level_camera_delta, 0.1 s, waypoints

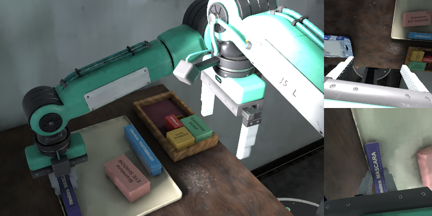R -211 581 487, 0 100 0, 90 0 43, 25. L 109 380 444, 0 100 0, -39 0 92, 110. Camera 620, 0 60 80, 100 0 0

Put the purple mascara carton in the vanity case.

R501479499500500501475 L500500500500500500500
